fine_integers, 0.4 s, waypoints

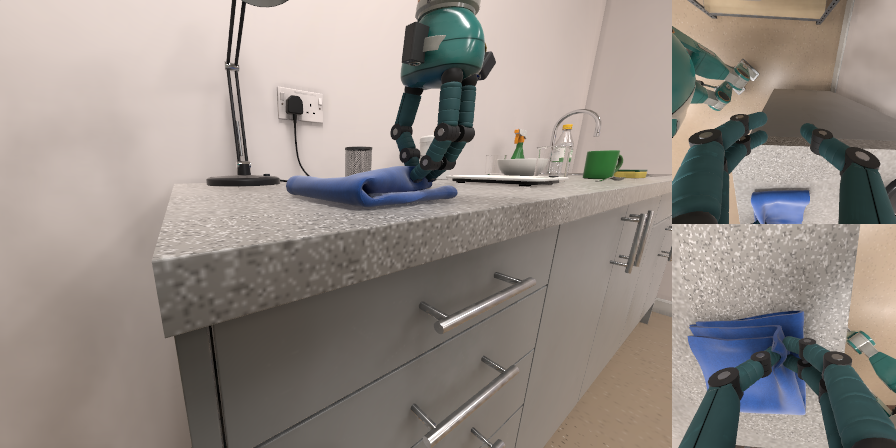R 508 -5 951, 8 8 -99, -72 -68 -11, 0, tips 0 -12 146, 12 7 147, -12 5 148. L 282 298 1036, 0 0 -100, 71 70 0, 36, tips 0 27 145, 12 -26 146, -12 -26 147. Camera 185 22 950, 95 23 -22, 24 -97 0
50827,-526,95121,-27931,11986,-651,48,0,-1157,14629,1152,666,14748,-1151,536,14781,28185,29804,103622,-12103,-28974,-59,3603,0,2700,14541,1152,-2622,14629,-1151,-2604,14656

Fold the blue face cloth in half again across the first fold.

51011,-921,95287,-27932,11978,-653,0,0,192,14071,1151,-447,14261,-1151,-505,14323,28176,29815,103634,-12102,-28973,-60,3630,0,2847,14540,1151,-2778,14626,-1152,-2748,14659
